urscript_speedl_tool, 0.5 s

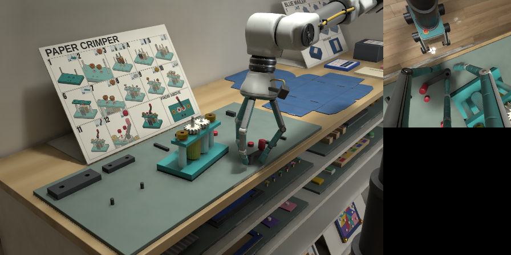R 134 458 865, -10 98 -18, -99 -10 4, 38, tips 0 -25 199, 23 13 200, -22 13 199. Base. Camera 485, 0 40 92, 100 1 0

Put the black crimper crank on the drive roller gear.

speedl(in_tool([-0.001, 0.001, -0.006, 0.00, 0.00, 0.00]), a=5)
rq_move(213)
set_thumb([0.000, 0.010, -0.001])
set_index([-0.009, -0.006, -0.001])
set_middle([0.009, -0.004, -0.001])
set_base([0.000, 0.000, 0.000])
